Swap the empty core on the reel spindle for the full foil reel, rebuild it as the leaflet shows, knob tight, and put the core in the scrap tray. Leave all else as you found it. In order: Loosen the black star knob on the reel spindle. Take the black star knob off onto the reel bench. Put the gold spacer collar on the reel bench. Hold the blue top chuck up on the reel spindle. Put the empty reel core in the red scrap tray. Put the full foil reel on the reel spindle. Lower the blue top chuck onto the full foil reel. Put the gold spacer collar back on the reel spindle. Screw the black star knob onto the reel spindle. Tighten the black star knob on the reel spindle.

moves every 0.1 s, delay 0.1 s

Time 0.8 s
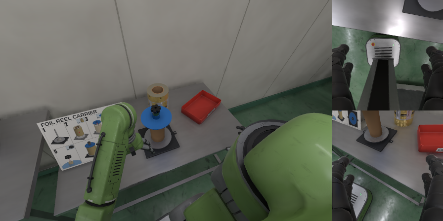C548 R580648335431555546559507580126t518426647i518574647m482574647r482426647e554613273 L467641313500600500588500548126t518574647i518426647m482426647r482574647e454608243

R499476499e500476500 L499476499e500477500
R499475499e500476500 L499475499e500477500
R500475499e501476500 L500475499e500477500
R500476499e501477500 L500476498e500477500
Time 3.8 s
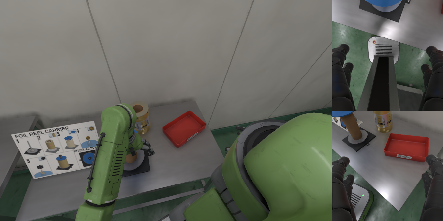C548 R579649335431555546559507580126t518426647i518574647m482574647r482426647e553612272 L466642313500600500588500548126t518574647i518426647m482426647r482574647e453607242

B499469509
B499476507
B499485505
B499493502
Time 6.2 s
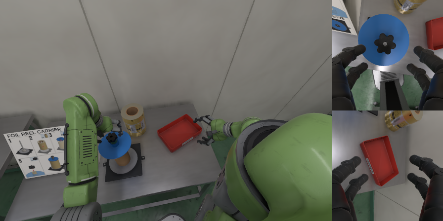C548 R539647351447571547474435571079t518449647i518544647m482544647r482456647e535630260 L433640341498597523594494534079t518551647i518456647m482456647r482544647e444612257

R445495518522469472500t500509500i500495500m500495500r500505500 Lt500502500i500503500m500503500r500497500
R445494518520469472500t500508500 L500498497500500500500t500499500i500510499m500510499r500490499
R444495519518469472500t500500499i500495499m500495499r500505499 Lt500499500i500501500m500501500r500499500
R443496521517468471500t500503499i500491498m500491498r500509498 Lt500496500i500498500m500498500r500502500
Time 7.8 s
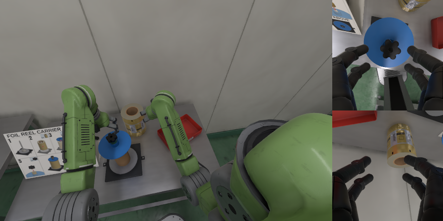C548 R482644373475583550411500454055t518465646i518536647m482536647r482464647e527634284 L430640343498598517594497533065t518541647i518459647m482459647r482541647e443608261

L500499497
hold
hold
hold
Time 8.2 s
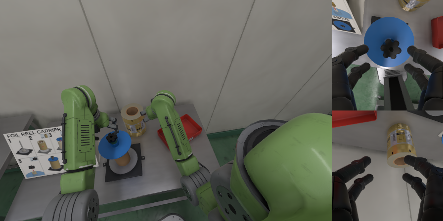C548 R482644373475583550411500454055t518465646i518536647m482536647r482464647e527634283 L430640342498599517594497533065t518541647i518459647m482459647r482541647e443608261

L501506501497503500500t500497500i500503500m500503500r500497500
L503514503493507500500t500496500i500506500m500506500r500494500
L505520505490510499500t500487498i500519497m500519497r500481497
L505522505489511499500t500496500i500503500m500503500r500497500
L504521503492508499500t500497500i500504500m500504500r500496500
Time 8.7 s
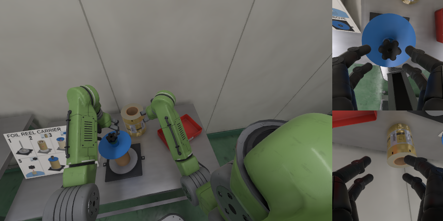C548 R482644373475583550411500454055t518465646i518536647m482536647r482464647e527634284 L431644343499599511596499527058t518537647i518463647m482463647r482536647e443606265

L502518500496504500500t500499500i500500501m500500501r500500501
L501516499499502500500t500492500i500508500m500508500r500492500
L501514498t500488500i500511500m500511500r500489500
L500508498t500489500i500510500m500510500r500490500
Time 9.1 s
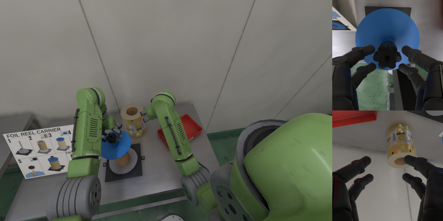C548 R482645372475583550411500454055t518465646i518536647m482536647r482464647e527634283 L432652344500600500598500518044t518531646i518471646m482471646r482529646e443606269

Lt500496499i500509498m500509498r500492498
Lt500487494i500524490m500524490r500477490
Lt500476488i500538480m500538480r500463480
Lt500473487i500540478m500540478r500460478
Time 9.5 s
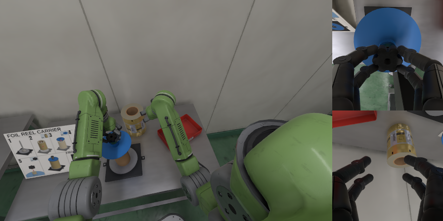C548 R482644373475583550411500454055t518465646i518536647m482536647r482464647e527634284 L432655345500600501599500517029t518523646i518477646m482478646r482522646e443607269

hold
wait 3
L500500499500492500500
L500500499500482500500
L500500499500465500500
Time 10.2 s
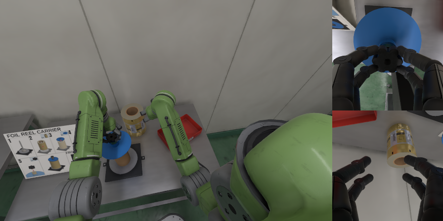C548 R482644373475583550411500454055t518465646i518536647m482536647r482464647e527634283 L432655345500600500597500524027t518522645i518478645m482478646r482521645e443607269

L501500499500451500500
L501500499500443500500
L501500498500442500500
L501500498500442500500
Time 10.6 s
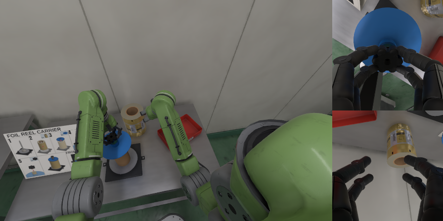C548 R482644373475583550411500454055t518465646i518536647m482536647r482464647e527634284 L432655345500600500561500579027t519521645i518478646m482478646r482521645e443610270

L501500499500442500500
R501499498 L501500498500442500500
L501500498500443500500
L501500499500443500500
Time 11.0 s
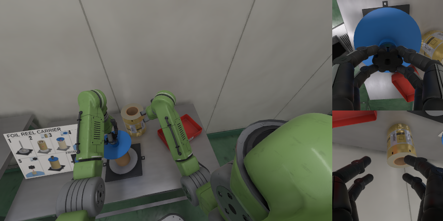C548 R482644372475583550411500454055t518465646i518536647m482536647r482464647e527634283 L432655344500600500484500599027t519522645i518478645m482478646r482522645e443613271

L501500499500442500500
L501500498501442500500e499505502
L501500499501443500500e499501501
L501500499500443499500e499499501
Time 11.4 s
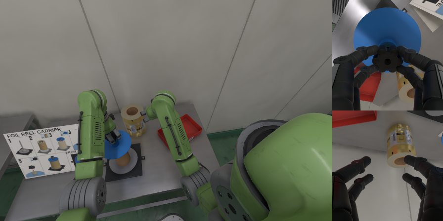C548 R482645372475583550411500454055t518465646i518536647m482536647r482464647e527634283 L432655344500600500417499556027t519522645i518478645m482478646r482522645e443616271

L501500499500443499500
Re499501501 L501500499500443500500e500500501
L501500499500443500500e500499501
Re499502502 L501500499500443500500e500497499
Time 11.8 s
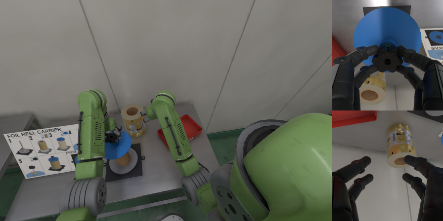C548 R482645373475583550411500454055t518465646i518536647m482536647r482464647e527635283 L432656345500600500402500478027t519522645i518478645m482478646r482522645e443617272

L501500499500442500500
Re499501501 L501500499500442500500e500500500
L501500499501443500500
L501500499501443500500
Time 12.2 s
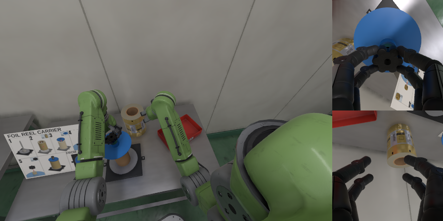C548 R482645372475583550411500454055t518465646i518536647m482536647r482464647e527636284 L432656345500600500449500414027t519522645i518478645m482478646r482521645e443617272

L501500499500442500500
L501500499500442499500
L501500499500443500500t500481492i500531486m500531486r500469486
L500500499500443500500t500493498i500511497m500511497r500489497
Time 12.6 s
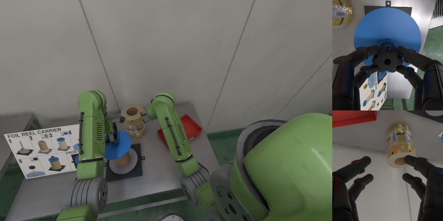C548 R482645373475583550411500454055t518465646i518536647m482536647r482464647e527636284 L432656345500600500528500404027t519522645i518478645m482478646r482521645e443619273

L501500499500446500500t500501500i500500501m500500501r500500501
L501500499500465500500t500501500i500499500m500499500r500501500
L501500498500486500500t500501500i500498500m500499500r500501500
Lt500501499i500498499m500499499r500502499
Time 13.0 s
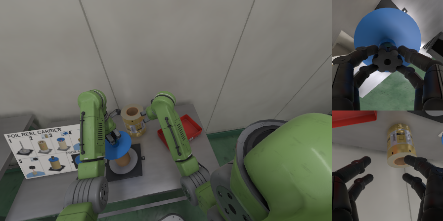C548 R482645373475583550411500454055t518465646i518536647m482536647r482464647e527636284 L432656345500600500577500436031t519524646i518476646m482476647r482523646e442621274

R500499499 L500500498t500505500i500494500m500495500r500506500
Lt500508501i500492500m500492500r500508500
Lt500506501
Lm500496501
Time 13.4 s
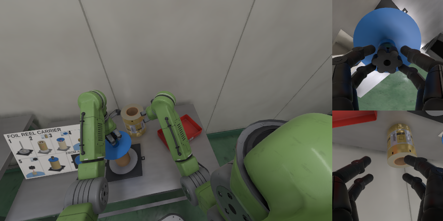C548 R482645372475583550411500454055t518465646i518536647m482536647r482464647e527636283 L432656344500600500578500437044t519530646i518470646m482469646r482530646e442621273

Lm500499500
Lt500501500
L500498499i500500501r500501501
hold
hold
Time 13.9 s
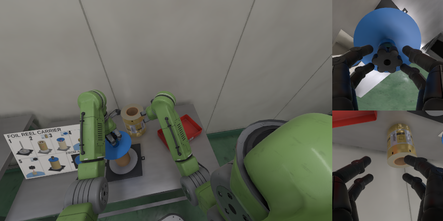C548 R482645372475583550411500454055t518465646i518536647m482536647r482464647e527636284 L432656344500600500578500437049t519532646i518467646m482468646r482532647e442621273

hold
L500499498500509500500
L500499498500521500500
L500499498500537500500
L499499498501550500500
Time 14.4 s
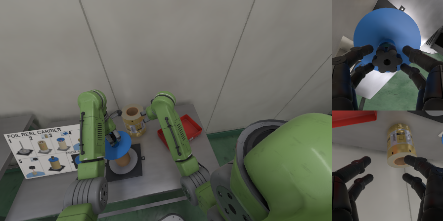C548 R482645372475583550411500454055t518465646i518536647m482536647r482464647e527636284 L432656344500600500569500427048t519532646i518468647m482467646r482533647e442621273

L499500498501556500500
L500499498500557500500
L500499498500557500500
L500499499500558500500
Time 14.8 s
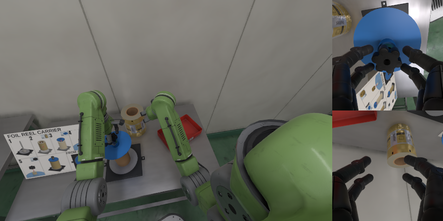C548 R482645372475583550411500454055t518465646i518536647m482536647r482464647e527636284 L432656344500600500491500400048t519532646i518468647m482467646r482533647e442619272

L500500499500557501500
L500499499500557501500
L500499498500557500500
L500499498500557500500
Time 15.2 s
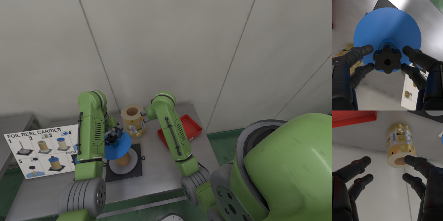C548 R482645372475583550411500454055t518465646i518536647m482536647r482464647e527636284 L432656344500600500428500431048t519532646i518468647m482467646r482533647e443616271

L499499498500557500500
L500500498500557500500
L500499499500557500500
L500500499500558500500
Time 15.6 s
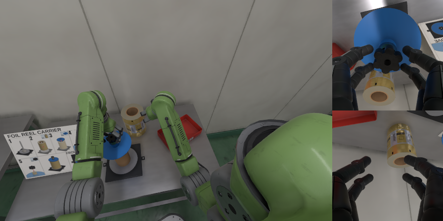C548 R482645372475583550411500454055t518465646i518536647m482536647r482464647e527636284 L432656344500600500401500515048t519532646i518468647m482467646r482533647e443613270

L500499499500557500500
L500499498501557500500
L500499498501557500500
L500500498500557501500
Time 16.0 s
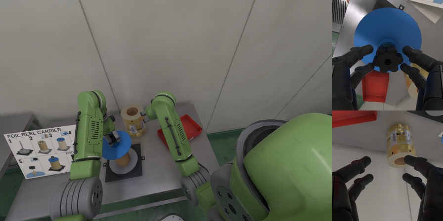C548 R482645372475583550411500454055t518465646i518536647m482536647r482464647e527636284 L432656344500600500443500582048t519532646i518468647m482467646r482533647e443609269

L500499499500557501500
L500499499500557500500
L500499499500557500500
L500499499500558500500
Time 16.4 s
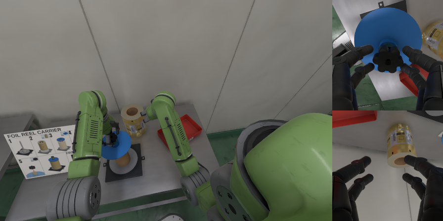C548 R482645372475583550411500454055t518465646i518536647m482536647r482464647e527636284 L432656344500600500521500598048t519532646i518468647m482467646r482533647e443605269

Re499501501 L500499498501557500500e500483498
L500499498501555500500t500498501i500503500m500502501r500497500
L500499498500544500500t500492501i500509500m500508501r500491500e500493500
L500500498500531500500t500494500i500504500m500505500r500495500
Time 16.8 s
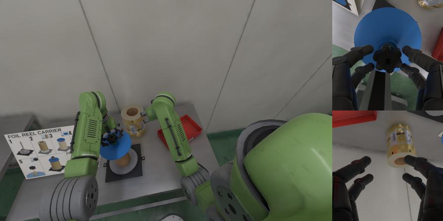C548 R482646372475583550411500454055t518465646i518536647m482536647r482464647e527637284 L432657344500600500584500554046t519531647i518469647m482468647r482531647e443600267

L500499499500518500500t500491497i500514496m500514496r500486496e499503502
Re500498501 L500499499500509500500t500480493i500529489m500529489r500471489
Lt500471487i500540479m500540480r500460479
L500498499501498500500t500470486i500540478m500540479r500459478
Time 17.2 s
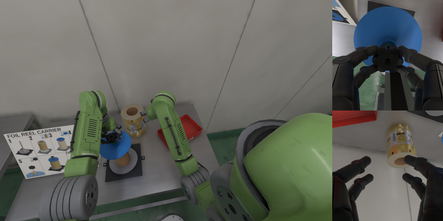C548 R482645372475583550411500454055t518465646i518536647m482536647r482464647e527637284 L432656344500600500594500533028t519523646i518478645m482478645r482522645e443600267

L500498499501491500500r500460479
L499498499500482500500t500472487i500539479m500538480r500462479
L499498499500467500500i500538480m500537481r500463480
L499498499500453500500t500473488i500537481r500463481
